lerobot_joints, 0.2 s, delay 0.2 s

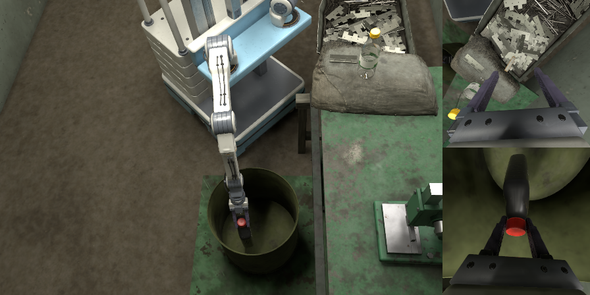R joints 39 93 70 0 -13 0, 724 -539 278, 39 -31 -86, 62 78 0, 41. L joints 26 13 63 0 104 -26, 622 353 985, 0 0 -100, 0 100 0, 80. Torso joints 408. Camera 1280 -760 1995, -47 21 -86, 64 75 -16
{"right_j1.pos": 38.6, "right_j2.pos": 92.8, "right_j3.pos": 70.0, "right_j4.pos": -0.2, "right_j5.pos": -13.1, "right_j6.pos": 0.1, "right_grip.pos": 51, "left_j1.pos": 26.2, "left_j2.pos": 12.8, "left_j3.pos": 62.8, "left_j4.pos": 0.0, "left_j5.pos": 104.4, "left_j6.pos": -26.2, "left_grip.pos": 100, "t1.pos": 408.3}

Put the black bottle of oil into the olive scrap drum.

{"right_j1.pos": 38.6, "right_j2.pos": 95.1, "right_j3.pos": 67.4, "right_j4.pos": -0.3, "right_j5.pos": -12.7, "right_j6.pos": 0.1, "right_grip.pos": 42, "left_j1.pos": 26.2, "left_j2.pos": 12.8, "left_j3.pos": 62.8, "left_j4.pos": 0.0, "left_j5.pos": 104.4, "left_j6.pos": -26.2, "left_grip.pos": 100, "t1.pos": 408.3}
